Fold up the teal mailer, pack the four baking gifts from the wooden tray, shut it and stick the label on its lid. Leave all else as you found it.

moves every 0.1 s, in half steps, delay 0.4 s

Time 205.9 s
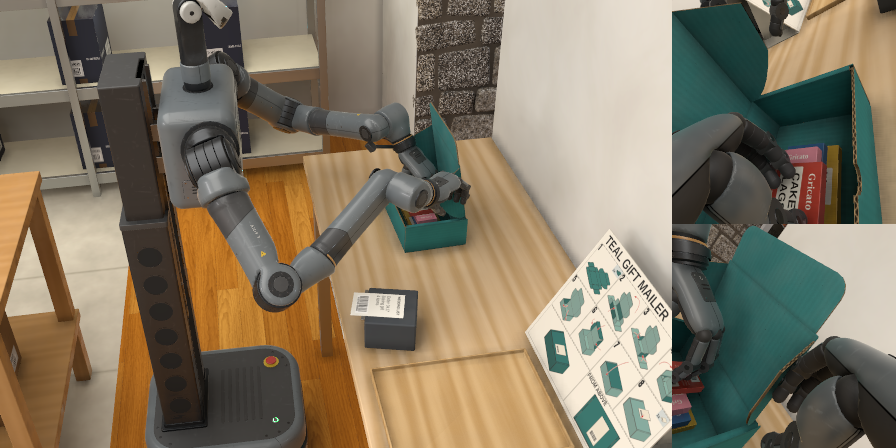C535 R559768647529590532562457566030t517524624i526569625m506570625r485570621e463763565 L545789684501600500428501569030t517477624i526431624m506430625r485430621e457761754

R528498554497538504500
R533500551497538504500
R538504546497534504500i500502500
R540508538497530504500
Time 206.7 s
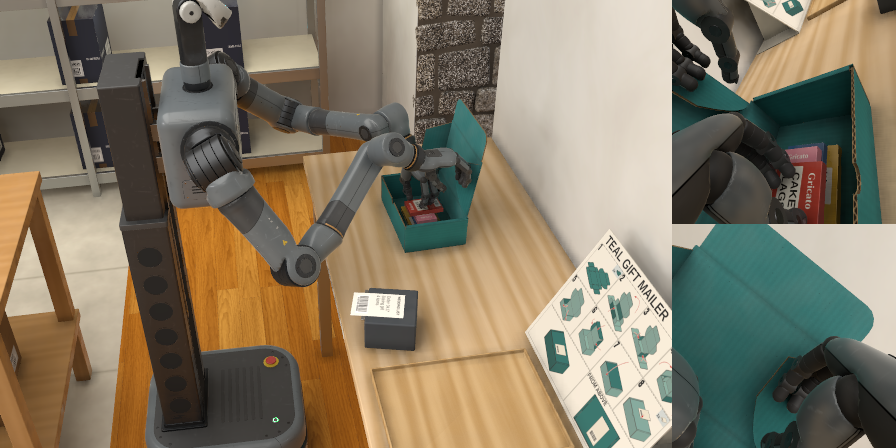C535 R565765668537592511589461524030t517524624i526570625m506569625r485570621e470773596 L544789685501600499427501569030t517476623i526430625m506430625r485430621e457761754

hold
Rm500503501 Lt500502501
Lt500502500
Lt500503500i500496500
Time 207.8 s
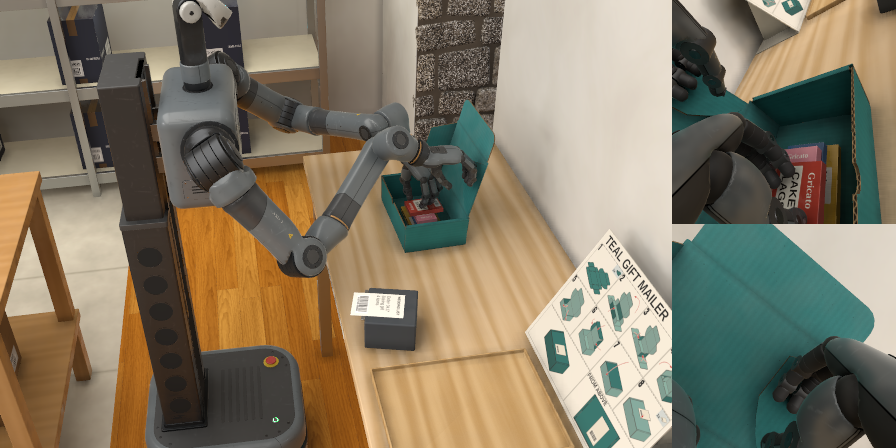C535 R568766670537592507591462518030t517524624i526570625m506569624r485570621e474772603 L544789685501600500428501569030t517476623i526429624m506430625r485430621e457761754

R479500482499482504500 Li500497501
R463500469499474504500 L498512502t500503501
R455502459499466504500 L494502501
R453502448499462504500 L484476501500502500500
R456498443499464504500m500499500 L473448501494504497500t500500499
R458484455503472507500m500498500 L460440509487508493500t500498500i500502500
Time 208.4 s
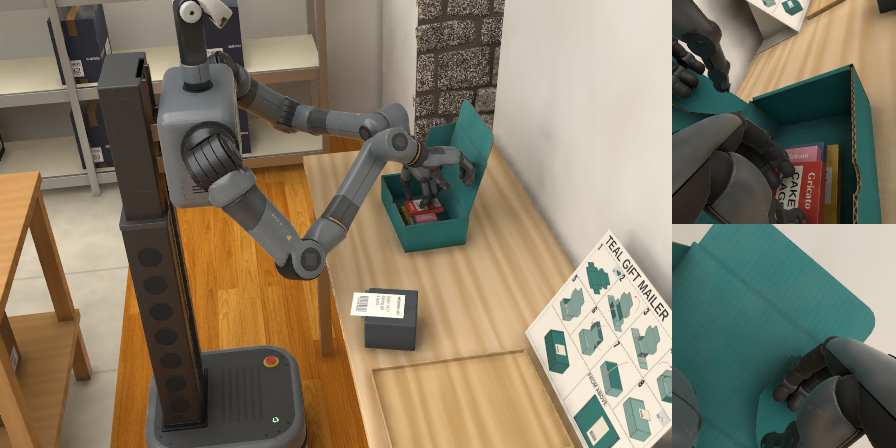C535 R566766669536593509590463524031t517524624i526570625m506571625r485570621e472772600 L544789685501600499428501569030t517476623i526429624m506430625r485430621e457761754

R457468478508480512500 L450452519480514488500t500498500
R461450513513494519500 L450466529474518485500i500503499
R469432543516506523500m500499500 L454478538472520485500
R489420555519512526500 L464490552470520486500
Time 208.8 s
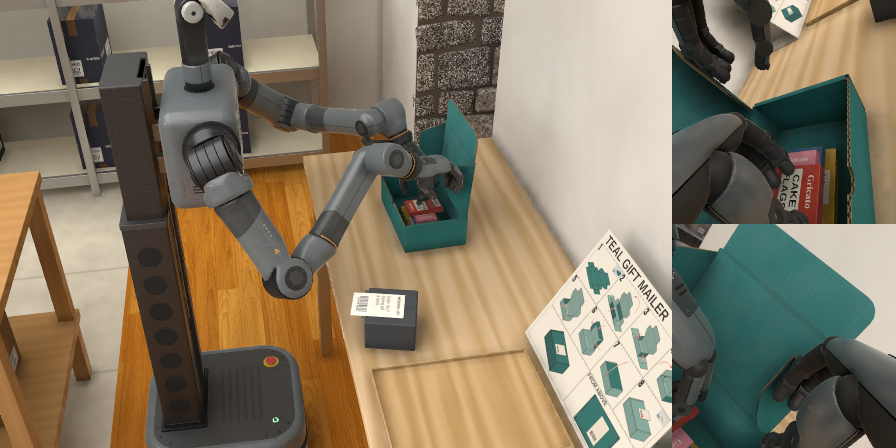C535 R556766658530594517582465546031t517524624i526570625m506573625r485570621e465773584 L541783685501600498429503570034t517479624i526427625m506430625r485430621e456761757

R508414556519514526500 L473500564470520486500
R518414556519514528500 L482506572470520484500
R522414555519514526500 L486508575470520484500
R529416552519514526500 L494508574470518486500
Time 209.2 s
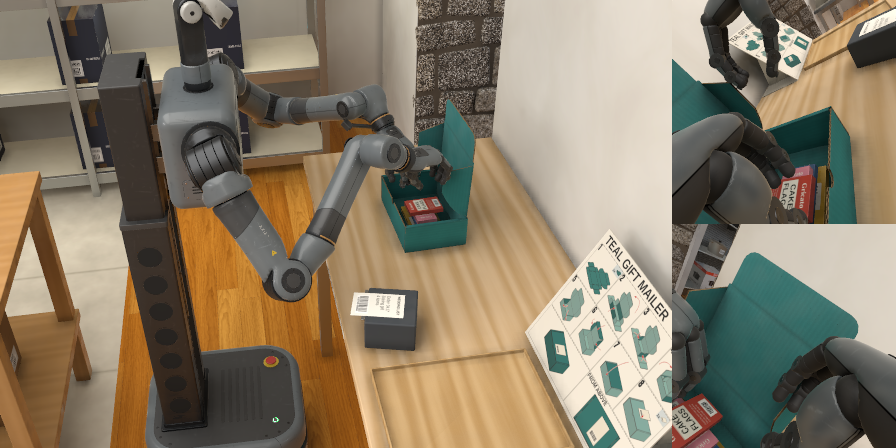C535 R548755660518594528583470548030t517523624i526570625m506570625r485570621e468771584 L531775690511597480439522576031t517477624i526430624m506430625r485430621e442762765

R540420546519514526500 L502506574470518484500
R561438534520514524500 L513508570470520484500
R579458523520514524500 L521514561470520484500
R581480513517512519500 L532528537472520485500
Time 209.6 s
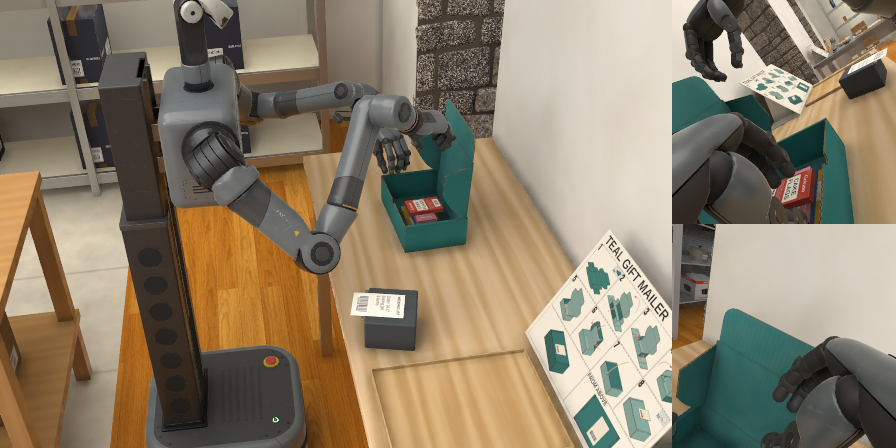C535 R550737673503592540592482535030t517523624i526570625m506570625r485570621e483763598 L527775704517589458454545576031t517477624i526430624m506430625r485430621e427763770

R566496508511508514500 L538544513472518485500
R538504503507506507500 L533552500478514490500
L521550496487510493500
R500500498 L509536496494506497500
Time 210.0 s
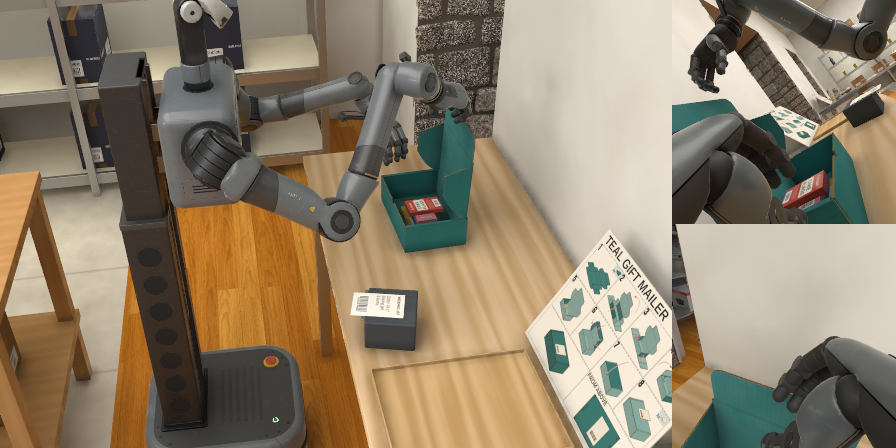C535 R562722682490584553597497524030t517523624i526570625m506570625r485570621e494750611 L529777718520575437471566570031t517477624i526430624m506430625r485430621e428766766

L500522498
L498514500
Lm500503500
Li500501500m500505499
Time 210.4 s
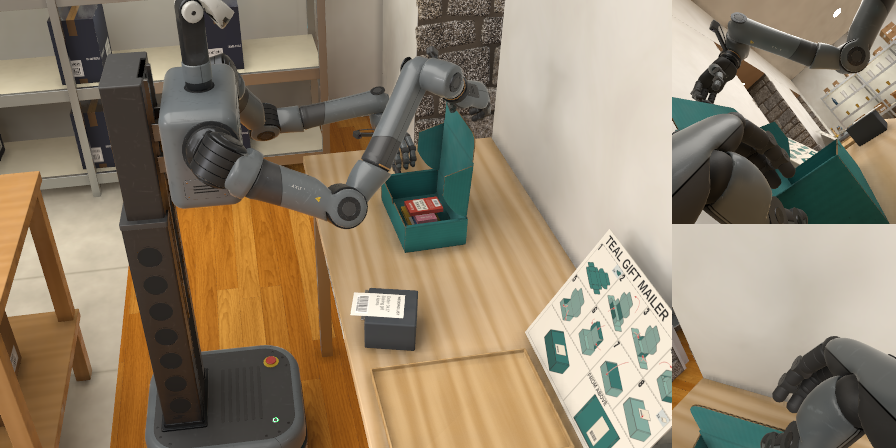C535 R571722683486580558598503520030t517523624i526570625m506570625r485570621e497745613 L536787719518562424485579560031t517477624i526430624m506430625r485430621e440769758

Li500502500
Lm500506499
Lm500507499
Lm500508499
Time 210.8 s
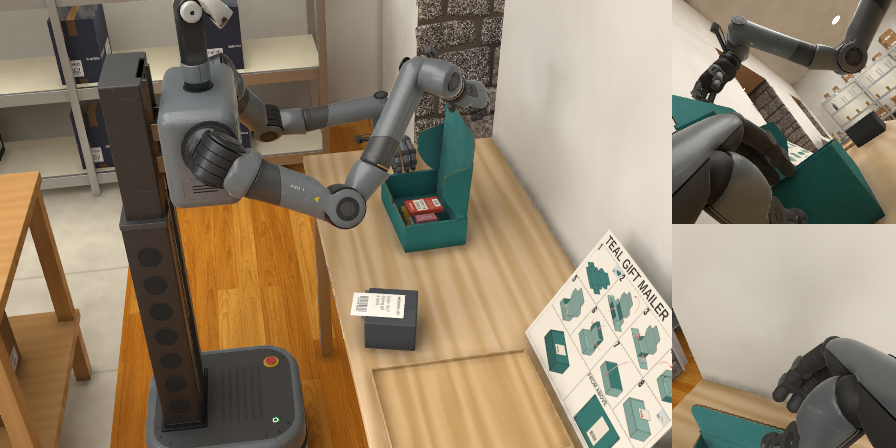C535 R570722683487580558598502520030t517523624i526570625m506570625r485570621e497746613 L536788719518560422486580559033t517477624i526429625m506426625r485430621e442769757

R502502498 Li500503500
Lm500509499
hold
Lm500509498
Lm500509498
R503510493t500501500i500499500m500499500r500499500 Lm500510498
R505528483
R507546483500500498500t500502500r500496500 Lm500508498
R505556493t500507499i500496499m500497499
R501554506t500502500i500498500m500497500 Lm500508498
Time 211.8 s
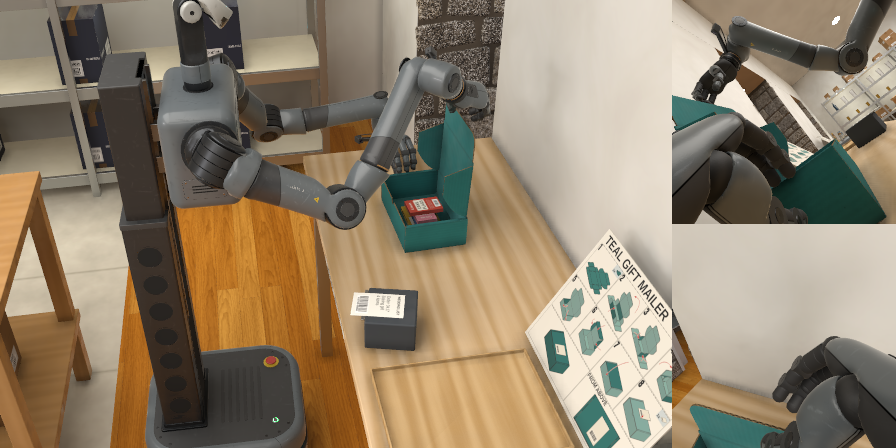C535 R570722683487580558598502520030t517524624i526570625m506570625r485570621e497746613 L536788719518560422487580559031t517477624i526430625m506428625r485430621e442769757

R499542518t500503499i500498499m500498499r500498500 L500512498
R499528518t501512497i499493499m500496499r500498500
R500516510t500499500i500500501m500499500
R502506502t501506499i500497500m500498500 Li500502499
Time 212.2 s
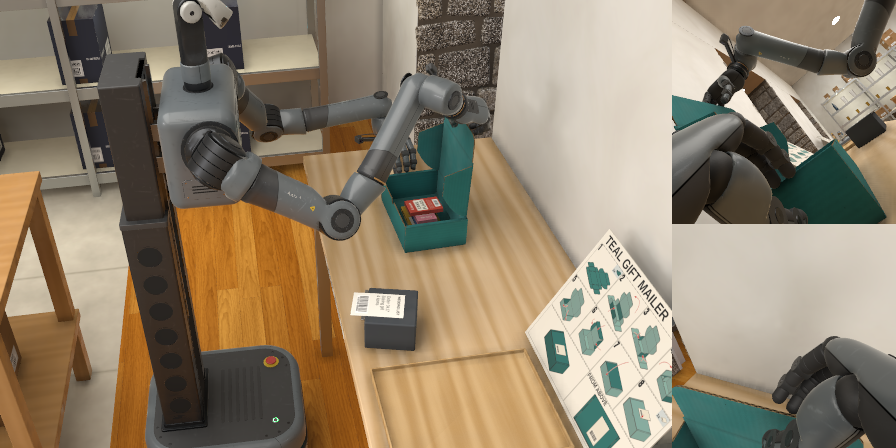C535 R571732680487580559598501520023t517528623i525567624m506568625r486567621e494751611 L536788719518560422487580559031t517477624i526430625m506429625r485430621e442769757

Rt500495502i500501501m500500501
Rt500502500i500497499m500499500r500495500 Lm500508497
Rt499498501i500499500m500499500r500497500
Rt499503500i500496500m500495500r501494500 Lm500508498
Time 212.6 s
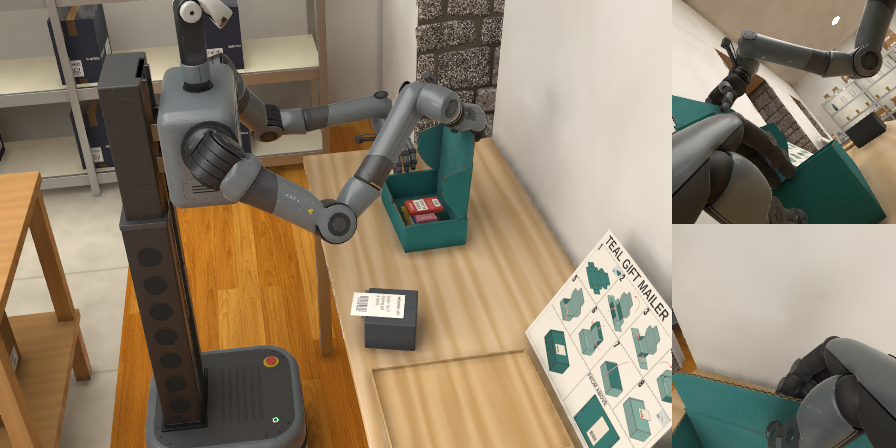C535 R570737683487580559598501520016t517532622i525564625m506565624r486565621e491754611 L536788719518560422487580559031t517477624i526430625m506429625r485430621e442769757

Rr501494500 Li500501500
Rt500504500i500496500m500495500
Rt500503500i500495500m500495500r501494500
Rt500503500m500495500 Lm500509498
Rt500503500i500495500m500495500
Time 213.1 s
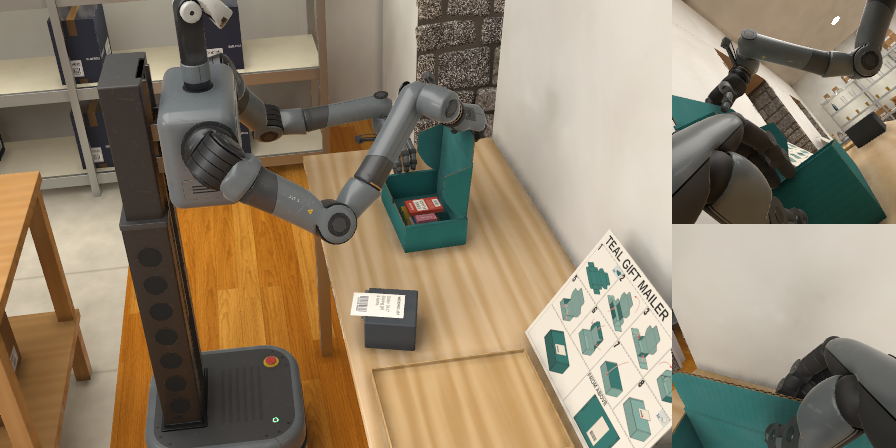C535 R570737683487580559598501520013t517532623i525562624m506563624r486560621e491754611 L536788719518560422487580559031t517477624i526430624m506429624r485430621e442769757

Rt501500500i500496500r500498499
Rt502511496i500494497m500498498r500496498
Rt503523491i499489495m500495497r500495498
Rt504529486i499487493m500494496
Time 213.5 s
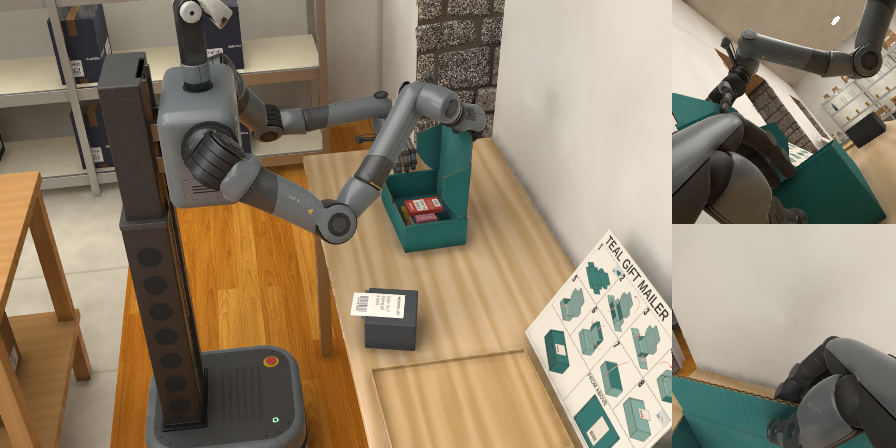C535 R570737683487580559598501520003t517536623i524556625m506556625r487554622e491754611 L536788719518560422487580559031t517477624i526430624m506429624r485430621e442769757

R502500500502500498500t504527487r500495498 Li500501501
R498500500503500493500t504527487i499485493m500492496r500494497
R492502498503500484500
R486502497505502474500
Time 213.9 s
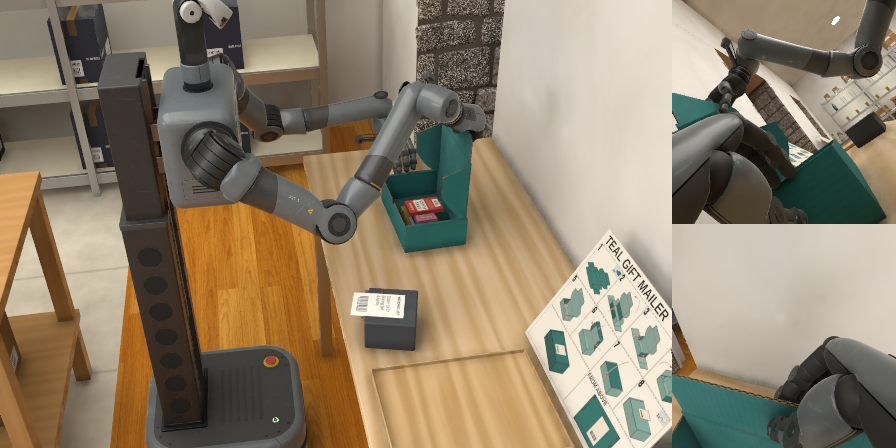C535 R570737683487580558598501520000t517538623i524553624m506553624r487553621e491754611 L536788719518560422487580559031t517477624i526430624m506429625r485430621e442769757

R482502497506502467500i499484493r500495498
R480504496507500465500 Li500501499
R480506496507500463500 Lm500510498
R483508495507500463500i499482492
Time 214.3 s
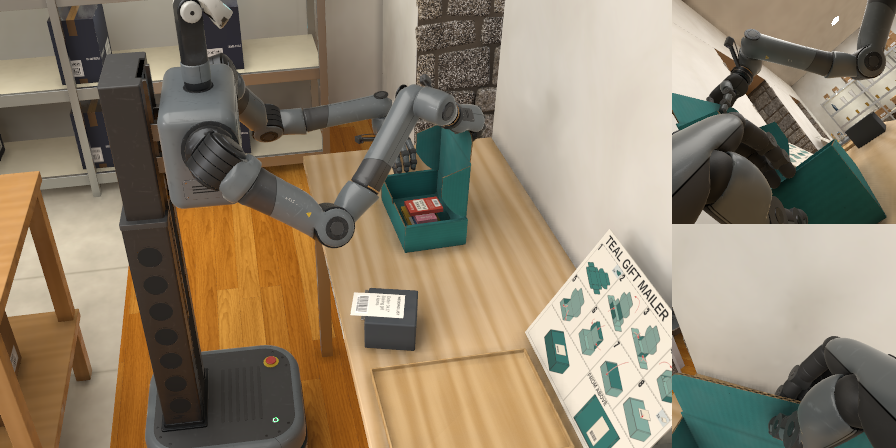C535 R570737683492580560598494520000t517540622i524553624m506553624r487552621e489757610 L536788719518560422487580559031t517477624i526430625m506429625r485430621e442769757

R483510495507500463500
R484514497507500465500
R484516497509500465500t502525488i498480490r500498499 Lm500510497
R487518495507500463500
